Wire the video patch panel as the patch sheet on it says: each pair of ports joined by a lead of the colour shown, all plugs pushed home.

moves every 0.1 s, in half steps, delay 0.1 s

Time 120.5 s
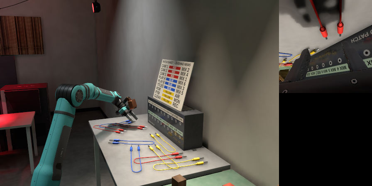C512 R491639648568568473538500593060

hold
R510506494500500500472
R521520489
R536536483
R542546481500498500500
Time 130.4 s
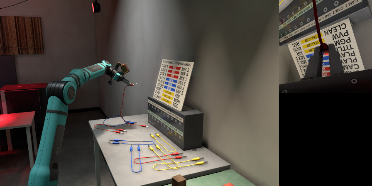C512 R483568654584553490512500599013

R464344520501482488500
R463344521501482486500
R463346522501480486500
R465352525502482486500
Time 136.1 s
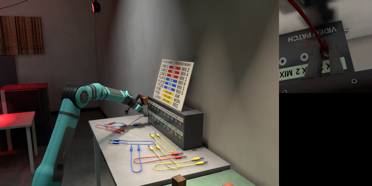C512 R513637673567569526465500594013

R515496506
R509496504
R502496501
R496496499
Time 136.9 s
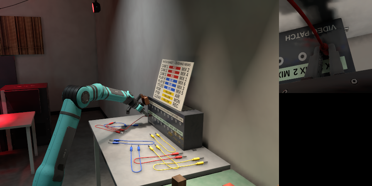C512 R515637673568569526464499593013

R499496497501500498510
R501496498500500500514
R499496497
R495492496500500500503
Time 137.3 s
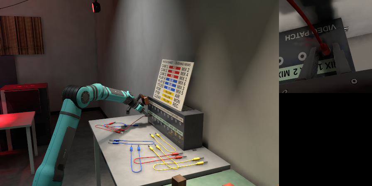C512 R515637673568568526464499593027

R484482492
R469472486500502500506
R446468473500510500500
R423470460500520500512
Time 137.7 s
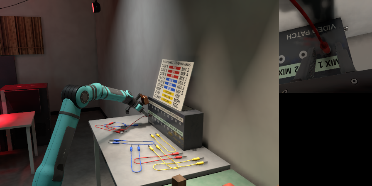C512 R513635672568569526465500594036

R401482445501536498500
R385494433501548498509
R373508424498558499500
R365518419498564500503
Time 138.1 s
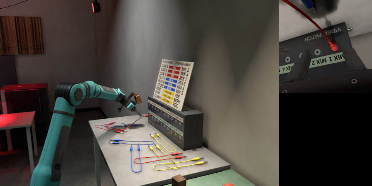C512 R498632665572568515481499598057

R362522417498566500500
R361522416498566500500
R371520422498562500500
R384518431498556500500
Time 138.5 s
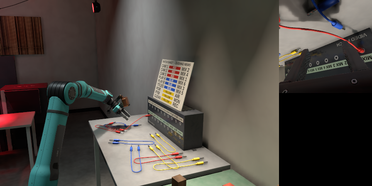C512 R475635651572568488518499598060

R411514448498544501500
R435510462498532501500
R465504478
hold
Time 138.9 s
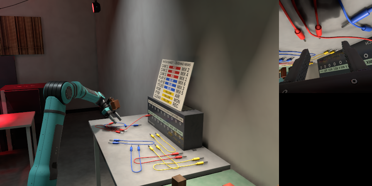C512 R459638642567568469543499590060

hold
R498498496
hold
hold
hold
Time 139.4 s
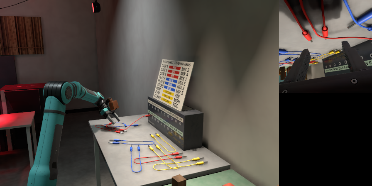C512 R457639640565568466547500589060

R511508494500506500465
R523520492500510500500
R539538488500516500500
R546546484500520500500
R541548483500516500500
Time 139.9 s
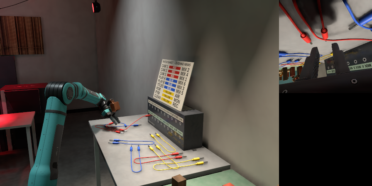C512 R460642640563568463551500586025

R529544486
R513536491
R507524493
R502512496
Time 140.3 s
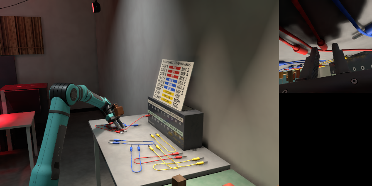C512 R466650637560568458557500582025

R501504497
hold
R499498498501500502475
hold
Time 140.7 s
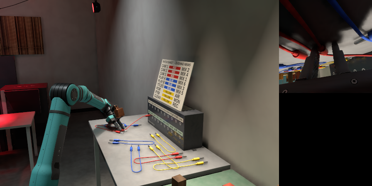C512 R466652637560568458557500582025

hold
hold
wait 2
R491494501
R485490506
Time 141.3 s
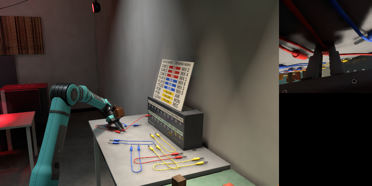C512 R467652637560568459557500582013

R476478514
R472466519
R480452524500492500500
R496444527499482498500
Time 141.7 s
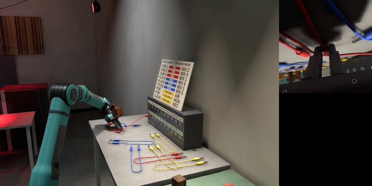C512 R463650639560569459557500582013

R531440528500466500500
R566444529502450499500
R600452531502434499500
R621462531502422499500
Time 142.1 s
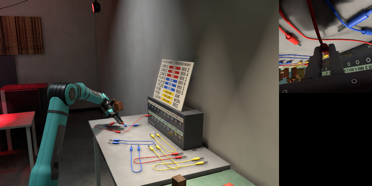C512 R465642644564568466546501589013

R631466534502416499500
R629470534501414498500
R620476534502422498500
R609486532502436498500
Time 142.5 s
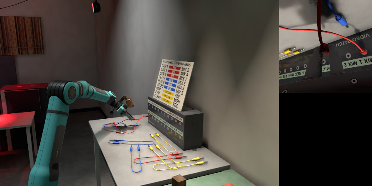C512 R488635650572569501498501600013

R591498527502454498500
R573508521502470498500
R548512514
R531510508
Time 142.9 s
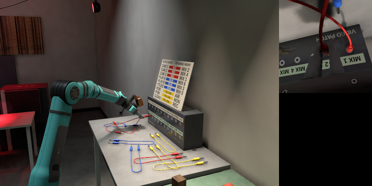C512 R505635656569568523467501595013

R516506504
hold
hold
R499496497
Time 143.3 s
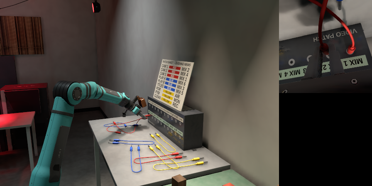C512 R509637657569568525465500594013

hold
hold
R507496503
R518496509503500499500
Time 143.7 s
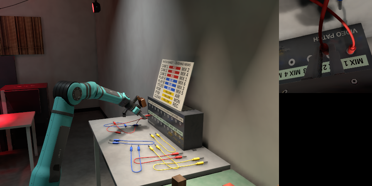C512 R509637657569568525465500594013

R526498512
R528498510
R530496511
R532496512
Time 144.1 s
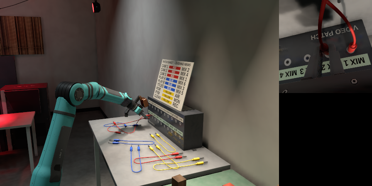C512 R513637659569568526465500594013

R534496513
R534496512
R528496510
R524496509
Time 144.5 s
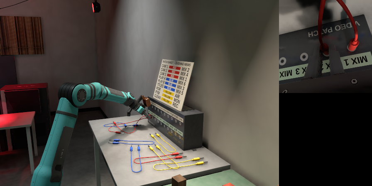C512 R518637661568569525466500594013

R517496506
R509496503
R502496501
R496496499
hold
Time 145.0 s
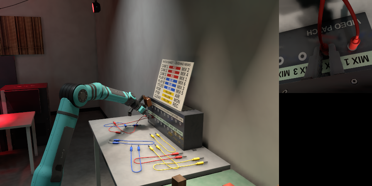C512 R519637661568569525465500594013

R497496497
hold
hold
R499496497
R499496497501500498513
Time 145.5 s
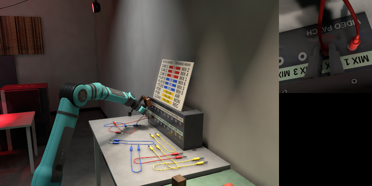C512 R519637661569568526465500594013

R499494497
R495492496500500500517
R485482494
R471470491500500500515
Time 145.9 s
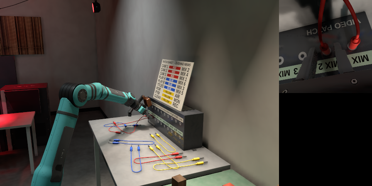C512 R519636661569567526465500594032

R448452491499500502500
R426436492498498506530
R404422498496496509500
R389418505495494513534
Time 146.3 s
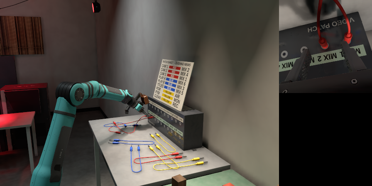C512 R512630660568568526465500594068

R380414512494492515500
R373414517493492517512
R371412519492492519500
R370412519490492518500
